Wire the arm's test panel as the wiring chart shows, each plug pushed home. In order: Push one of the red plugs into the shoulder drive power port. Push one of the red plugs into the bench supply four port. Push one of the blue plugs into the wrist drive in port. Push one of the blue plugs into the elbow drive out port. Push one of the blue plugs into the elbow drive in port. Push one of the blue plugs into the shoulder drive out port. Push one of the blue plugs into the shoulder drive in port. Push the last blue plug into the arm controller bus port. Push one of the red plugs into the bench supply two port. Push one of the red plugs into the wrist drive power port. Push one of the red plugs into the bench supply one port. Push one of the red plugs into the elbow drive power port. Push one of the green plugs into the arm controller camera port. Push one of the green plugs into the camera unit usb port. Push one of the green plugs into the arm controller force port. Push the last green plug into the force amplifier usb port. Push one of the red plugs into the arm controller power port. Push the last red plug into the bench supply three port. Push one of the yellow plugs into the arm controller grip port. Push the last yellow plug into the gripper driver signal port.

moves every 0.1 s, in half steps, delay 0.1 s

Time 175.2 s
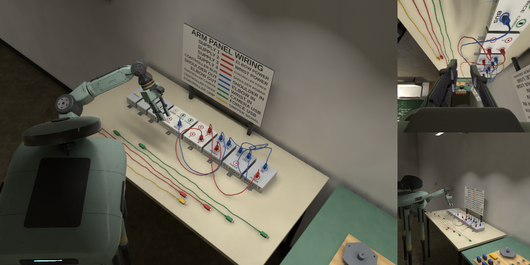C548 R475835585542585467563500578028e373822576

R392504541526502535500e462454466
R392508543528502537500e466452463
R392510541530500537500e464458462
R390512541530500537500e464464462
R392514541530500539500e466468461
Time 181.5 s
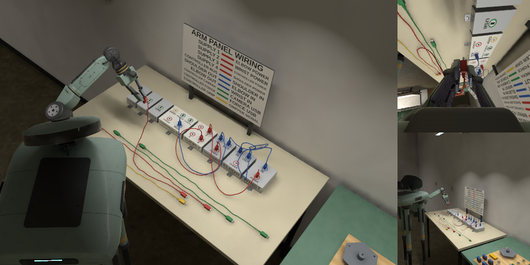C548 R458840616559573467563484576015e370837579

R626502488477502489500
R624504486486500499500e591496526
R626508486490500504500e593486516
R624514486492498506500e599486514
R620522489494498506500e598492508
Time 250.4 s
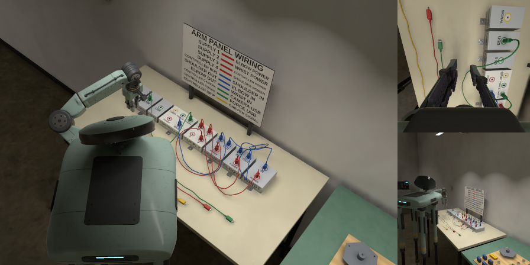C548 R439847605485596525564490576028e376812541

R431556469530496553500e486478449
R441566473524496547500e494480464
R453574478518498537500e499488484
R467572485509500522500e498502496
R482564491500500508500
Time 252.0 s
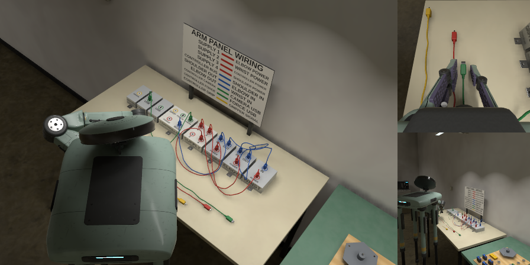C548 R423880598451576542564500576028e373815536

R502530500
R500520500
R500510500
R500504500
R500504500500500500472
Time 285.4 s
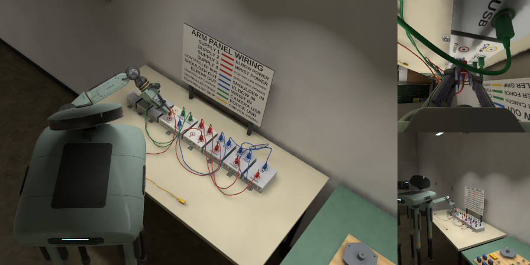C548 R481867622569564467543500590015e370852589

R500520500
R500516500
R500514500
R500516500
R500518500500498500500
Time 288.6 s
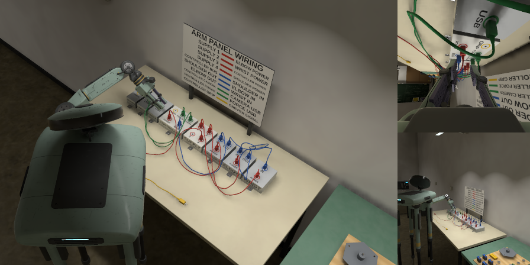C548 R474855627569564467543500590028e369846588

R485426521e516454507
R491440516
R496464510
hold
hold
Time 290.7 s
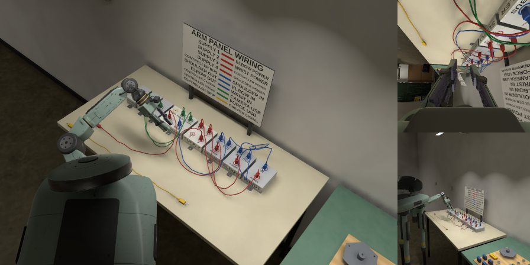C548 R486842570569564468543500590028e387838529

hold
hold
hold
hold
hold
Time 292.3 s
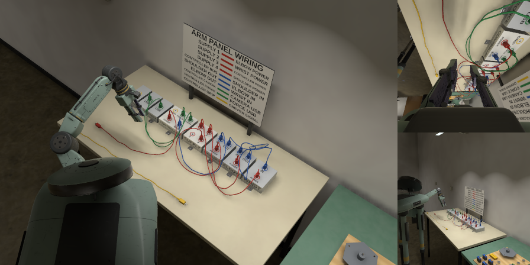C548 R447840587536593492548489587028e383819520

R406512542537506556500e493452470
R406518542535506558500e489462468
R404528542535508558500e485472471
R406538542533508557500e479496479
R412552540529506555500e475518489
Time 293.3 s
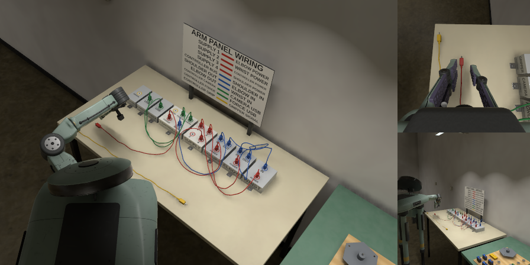C548 R404863606453579539564500577028e374820513

R490556504e490532504
R496540502
R500524500
hold
hold
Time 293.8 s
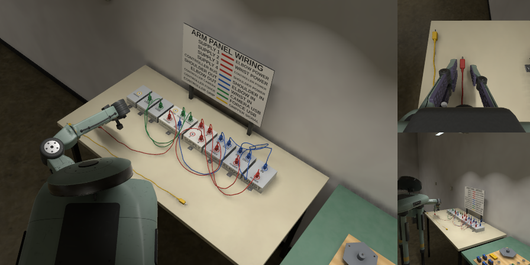C548 R402875607451577541564500577028e372826514

hold
hold
hold
R500500502
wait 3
R484516507
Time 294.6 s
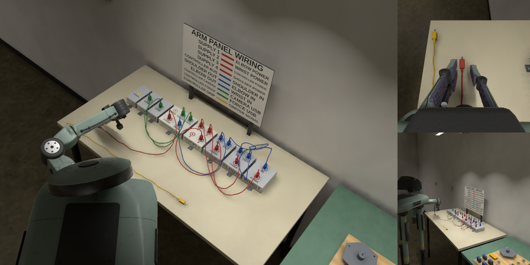C548 R402875607451577541564500577028e373826514

R473532515
R477542513
R490544506e496520502
R496536502e498514502
R498524500e498508500
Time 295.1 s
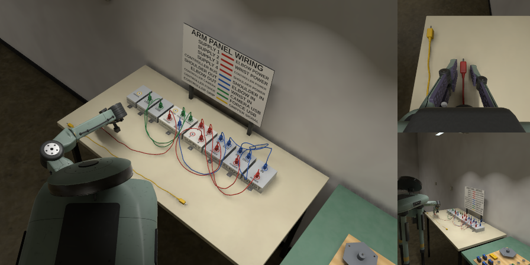C548 R397885610451577541564500577028e371831514

R500512498
hold
R500504500
R500504500500500500472
hold
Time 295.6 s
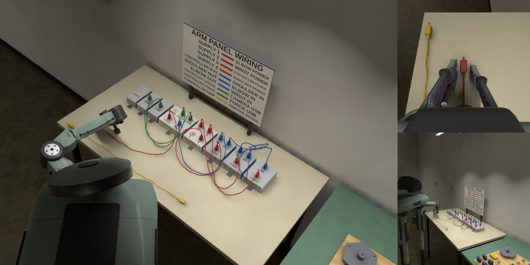C548 R397886610451576541564500577027e371831514

hold
hold
hold
R502502502
hold
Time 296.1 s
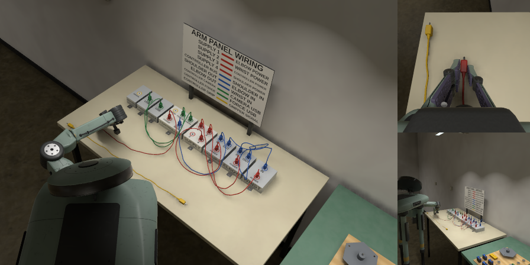C548 R397886609450576541564500577015e371831514

hold
R502472500
R506440496500502498500
R517414487498504490500e499460486
R531404483493506480500e497460482
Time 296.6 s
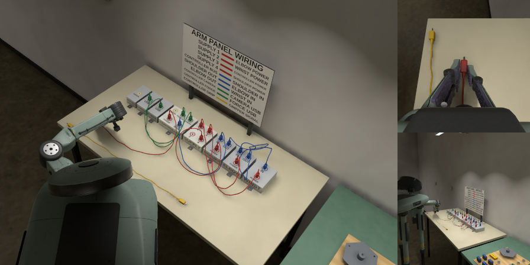C548 R399875608454578542565498576015e371827512

R549402478488512462500e493476482
R563410477486518447500e489496486
R571424477483522439500e492512496
R573440479483522439500e496526506
R577452482483522435500e501538516
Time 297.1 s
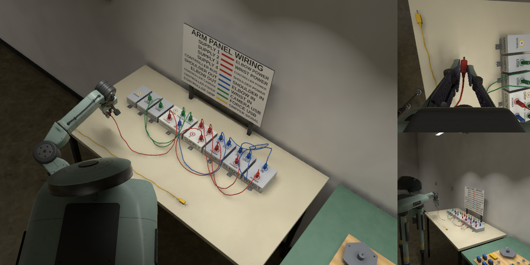C548 R416853602501594534571475566015e369826510

R579460484481520435500e505546520
R579468484479514435500e511550528
R583474486477506435500e513556527
R590478488471500437500e519554529
R598480488465496440500
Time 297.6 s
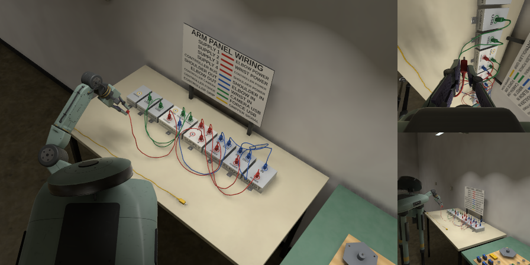C548 R438844598558581513554450568015e372839517

R606484487462490450500
R616488487460482460500
R626490486461476478500e531510527
R626492488462472494500e537482528
R630498490462470500500e545474532
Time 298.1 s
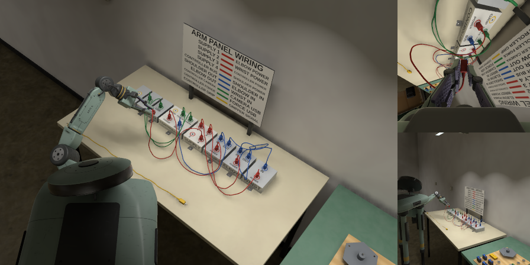C548 R470840595578563501526467591015e381844526

R628508494464470502500e547476528
R622518496468474501500e551478530
R620528499472474501500
R604542503478478501500
R586556508482484501500
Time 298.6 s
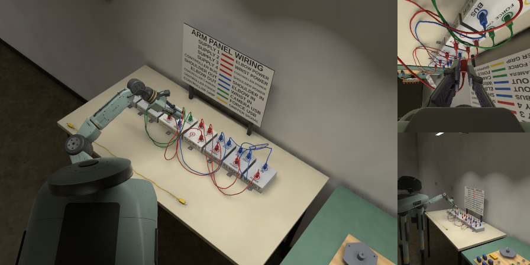C548 R502846594577564500503495600015e396840534

R562562509490490500500
R542562508e518522509
R522556507e504522502
R510546506e500522500
R502526504
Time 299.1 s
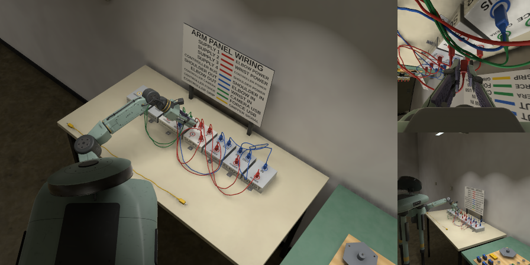C548 R513861595577564501499500600015e401846537

hold
R500500500
hold
hold
hold
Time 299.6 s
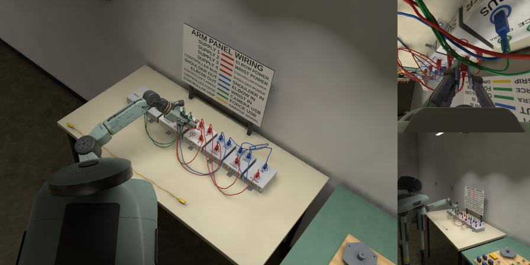C548 R513862596576564501499500600015e402847537

hold
R498502500
R490516496
R484530495
R488532497
R496526500
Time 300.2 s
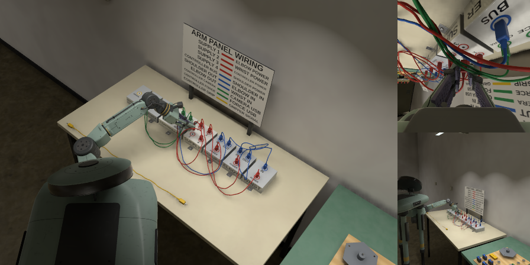C548 R511866595577564501499500600015e399850536

R500522500
R500518500
R500514500
R500514500
R500518500
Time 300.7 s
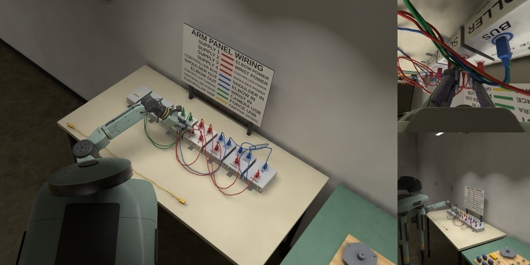C548 R511871595577564501499500600015e398853535

R500522500
R500526502
R500530502e500502500
R502528502
hold
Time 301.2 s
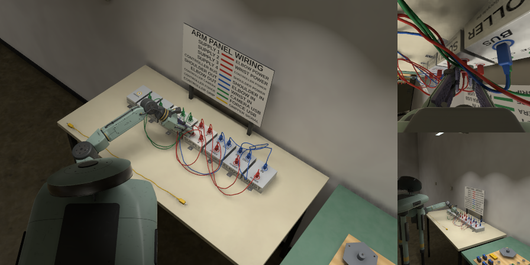C548 R511873595578563501499499600015e398854535

hold
R500510500
R500500500
R500496500
hold
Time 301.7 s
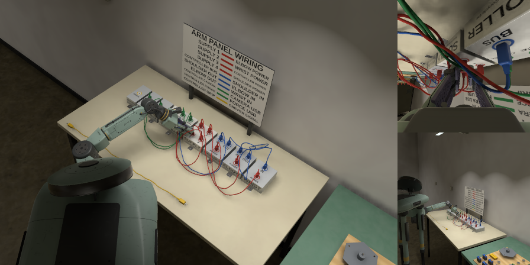C548 R511873595577564501499500600015e398853535

R500498500
hold
hold
R500502500
R500506500500500500513
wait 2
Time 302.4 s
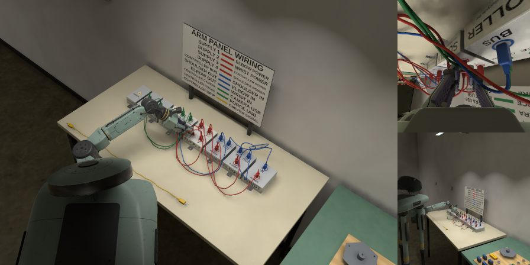C548 R511873595576565501499500600022e398853535

hold
R496496500
R486470501
R474442501
R462422500502500502500
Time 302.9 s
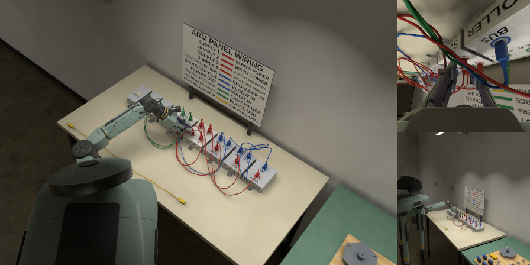C548 R508867595576565501499500600028e397851535

R450414500504502504500e479442489
R436412503509502512500e479428485
R422412504513502519500
R408424504515504525500
R398438507517504527500
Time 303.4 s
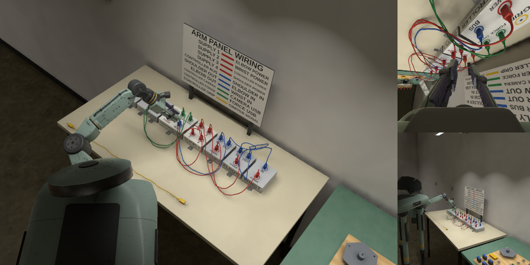C548 R489844596567574506501490600028e391834530

R390452509519506531500e475438469
R388464511520508533500e476440467
R384472511520508537500e478446467
R386484509518508539500e481456469
R382490511518508541500e480458467
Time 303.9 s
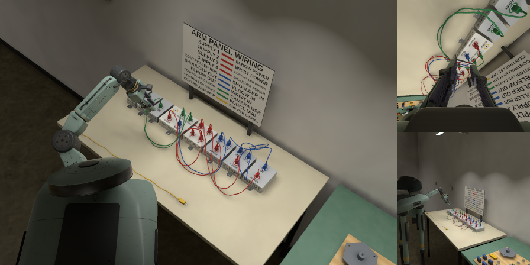C548 R458835598542589518513475596028e384819521

R384496511518510543500e480464467
R384502511516510543500e481470469
R384506513514510545500e481474469
R384510513512510545500e481478469
R382516511510512546500e479494475
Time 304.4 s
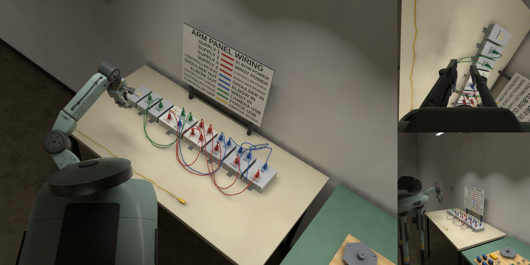C548 R427835601507595529534470589028e379811512

R386520511508510546500e475512481
R384526513508510546500e473510479
R386530513506510544500e473504473
R386536511504508542500e475502473
R390542513502508538500e473516479
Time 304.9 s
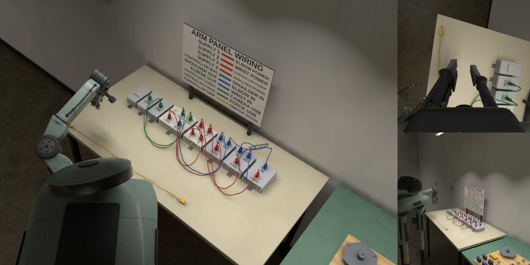C548 R396842604473589536552482584028e372813506

R390550513502506536500e469536485
R400558513501506532500
R404566510501504530500
R420570508499504522500
R438572507499502514500e479530487
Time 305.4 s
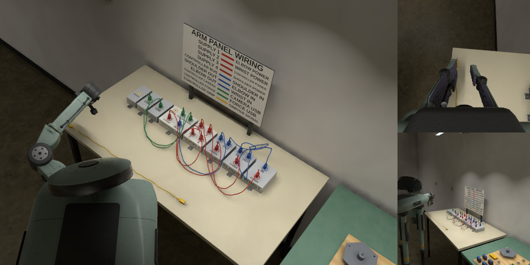C548 R369858607451578538559498581028e364822502

R458570506500500508500e486528495
R474564503e486530493
R486554503e490526496
R492542500
R498524500
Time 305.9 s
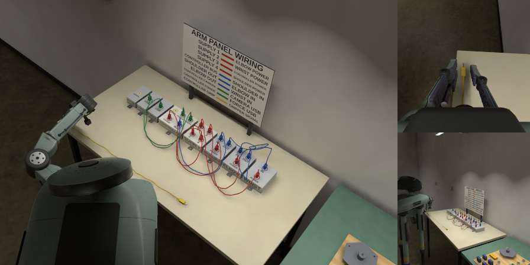C548 R362874608448577538559500581028e361829501

R500508500
hold
hold
R502520498
R504540496
R502548498
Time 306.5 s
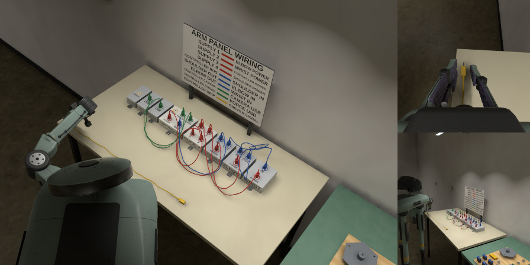C548 R362878608448577538559500581028e360832501

R500540500e498512500
R500530500
R502518500
R502510498
R500504500
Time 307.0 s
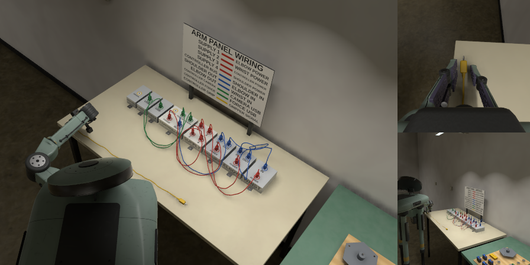C548 R363886608448576538559500581028e360835501

hold
R500502500500500500472
hold
hold
hold
hold
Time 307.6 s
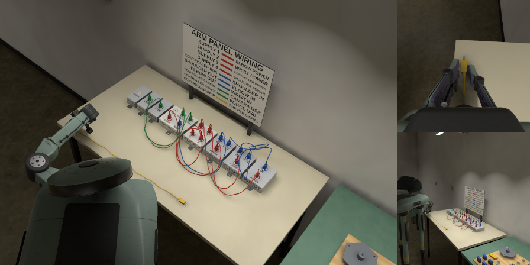C548 R363886607448576538559500581016e360835501

hold
hold
hold
R504474498
R510444496
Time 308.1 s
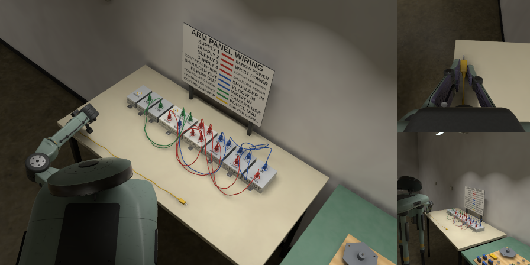C548 R363886607448577538559500581015e360834501

R525424487e506460494
R547422478500500498500e510452496
R569422471498502494500e512454497
R583432466494504492500e514462501
R594442464489506486500e516468507
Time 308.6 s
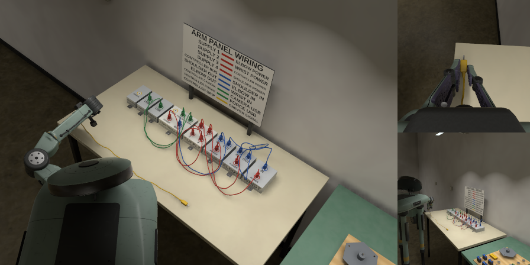C548 R375865602451578538560499580015e362823500

R602450461485508481500e519476513
R604460459483508475500e519484517
R606466459483510473500e517492519
R606470459481512471500e517496521
R606474459479514469500e519500525
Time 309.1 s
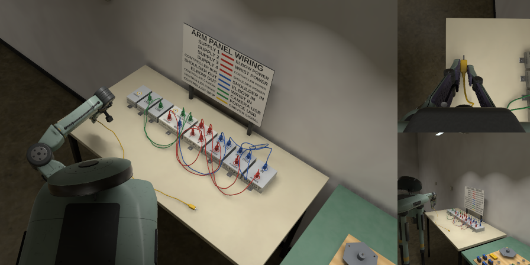C548 R403853591470590531566496575015e367819504

R608478461478516467500e519508529
R610482461478516467500e522514533
R608486461476516467500e524516535
R608488463476518467500e528518539
R610490463475520469500e534504537
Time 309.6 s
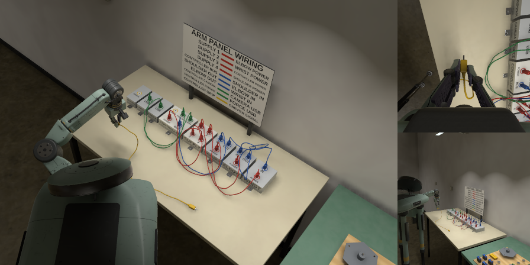C548 R432848580502599514575489565015e373821513

R610492463473518471500e538494532
R614492463471516473500e546504542
R615494465471516475500e552516550
R615498465469514477500e558522551
R611498465469510479500e562522549
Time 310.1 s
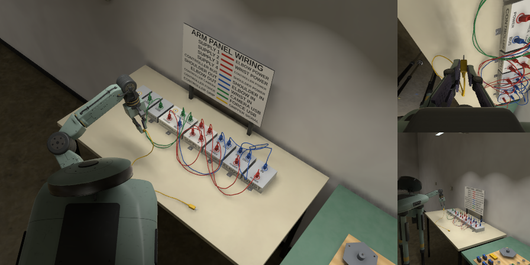C548 R462845570526596487582486556015e386823524

R613498465467506481500e568524549
R613498467467502485500e570524545
R613502467467500487500e574522541
R617502465467500487500e576524537
R615502465469498489500
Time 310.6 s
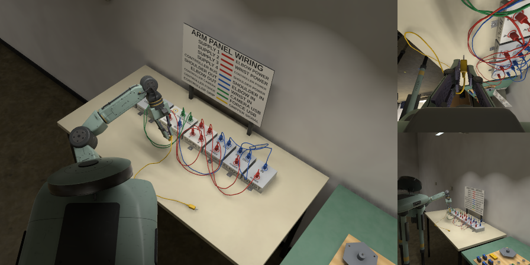C548 R493845561537582457582492556015e407829536

R611502465472498491500
R615502465473498489500
R611502467480496491500
R605502467486496493500
R591502472492498496500
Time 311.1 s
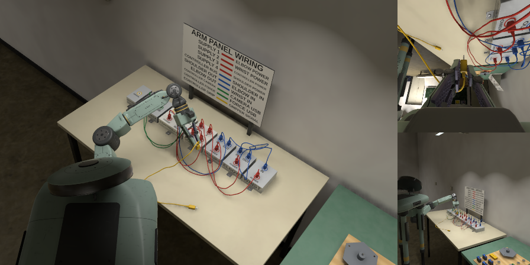C548 R524846551544567440581500559015e428836542

R579500476496498498500
R567500481
R555500483
R544500490e532492497
R524500495
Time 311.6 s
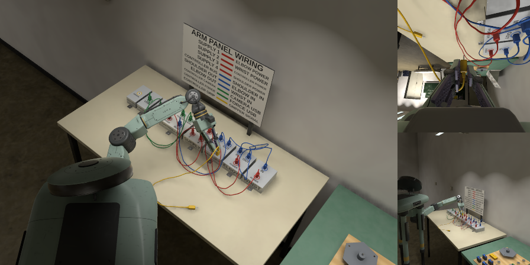C548 R543846545545565438581500559015e441836542

hold
hold
hold
hold
B501500500
B505503500
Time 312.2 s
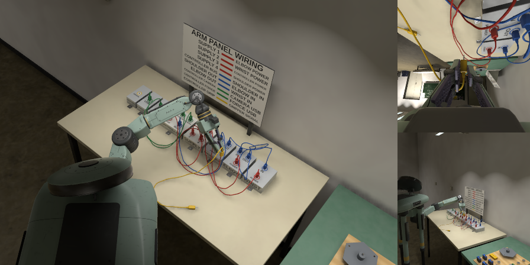C548 R545846545545565439580500559015e442835542

B512507500
B520512500
B528517500
B536522500
R498500502 B542526500
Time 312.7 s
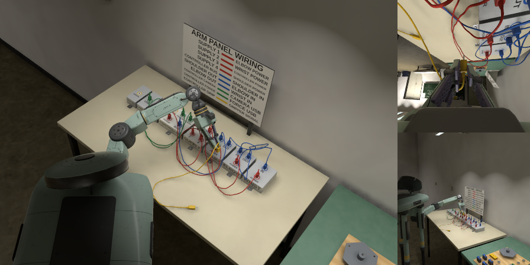C548 R539846554545565439580500559015e434835554

B547528500
B552531499
B556533499
B558535500
B559536500
